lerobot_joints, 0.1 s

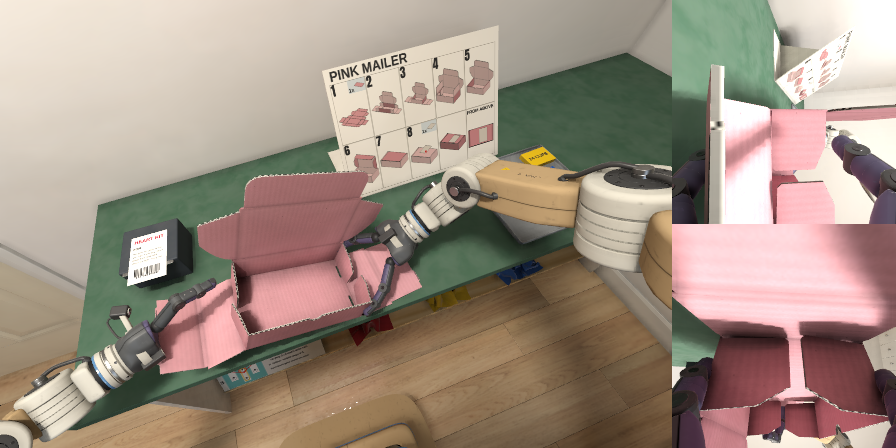R joints 61 26 -90 47 -44 44 -69, 435 -116 39, -6 84 -54, -100 -7 0, 126, tips 0 -68 148, 0 84 140. L joints 29 46 -62 86 -10 26 -144, 442 134 106, 43 -88 -20, 1 -21 98, 86, tips 0 50 146, 0 -52 146. Torso joints 554. Base. Camera 179 -48 610, 55 -12 -83, -31 -95 -7
{"right_j1.pos": 60.8, "right_j2.pos": 25.5, "right_j3.pos": -89.9, "right_j4.pos": 47.5, "right_j5.pos": -44.3, "right_j6.pos": 44.0, "right_j7.pos": -69.4, "right_grip.pos": 100, "right_thumb_x.pos": 0.0, "right_thumb_y.pos": -67.8, "right_thumb_z.pos": 148.3, "right_index_x.pos": 0.0, "right_index_y.pos": 83.8, "right_index_z.pos": 139.8, "left_j1.pos": 29.1, "left_j2.pos": 46.0, "left_j3.pos": -61.9, "left_j4.pos": 85.8, "left_j5.pos": -10.4, "left_j6.pos": 25.8, "left_j7.pos": -144.2, "left_grip.pos": 68, "left_thumb_x.pos": 0.0, "left_thumb_y.pos": 50.3, "left_thumb_z.pos": 146.1, "left_index_x.pos": 0.0, "left_index_y.pos": -52.0, "left_index_z.pos": 146.1, "t1.pos": 553.9, "forward.pos": 0.0, "left.pos": 0.0, "turn_left.pos": 0.0}

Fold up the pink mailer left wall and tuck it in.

{"right_j1.pos": 60.4, "right_j2.pos": 25.7, "right_j3.pos": -89.3, "right_j4.pos": 48.1, "right_j5.pos": -44.2, "right_j6.pos": 42.9, "right_j7.pos": -69.0, "right_grip.pos": 95, "right_thumb_x.pos": 0.0, "right_thumb_y.pos": -36.9, "right_thumb_z.pos": 152.6, "right_index_x.pos": 0.0, "right_index_y.pos": 35.6, "right_index_z.pos": 150.2, "left_j1.pos": 32.3, "left_j2.pos": 47.4, "left_j3.pos": -63.9, "left_j4.pos": 84.3, "left_j5.pos": -14.1, "left_j6.pos": 26.3, "left_j7.pos": -145.1, "left_grip.pos": 67, "left_thumb_x.pos": 0.0, "left_thumb_y.pos": 50.3, "left_thumb_z.pos": 146.1, "left_index_x.pos": 0.0, "left_index_y.pos": -50.9, "left_index_z.pos": 146.1, "t1.pos": 553.9, "forward.pos": 0.0, "left.pos": 0.0, "turn_left.pos": 0.0}
